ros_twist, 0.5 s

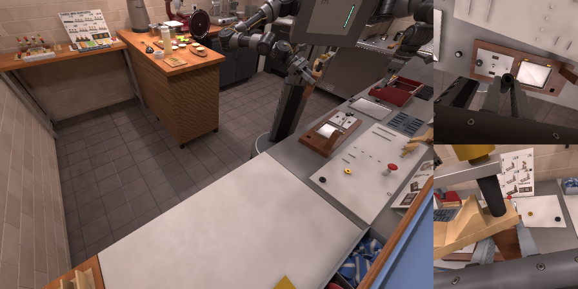R 509 -73 1196, 40 82 -40, 90 -44 0, 32. L 420 263 1172, 0 0 -100, 82 -57 0, 17. Base. Camera 1401 -330 1580, -69 -16 -71, -23 97 0

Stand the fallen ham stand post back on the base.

right_twist: {linear: {x: -0.002, y: -0.003, z: -0.001}, angular: {x: 0.00, y: 0.00, z: 0.00}}
right_gripper: {position: 0.022}
left_twist: {linear: {x: 0.002, y: -0.002, z: -0.001}, angular: {x: 0.00, y: 0.00, z: 0.00}}
left_gripper: {position: 0.000}
cmd_vel: {linear: {x: 0.000, y: 0.000}, angular: {z: -0.344}}
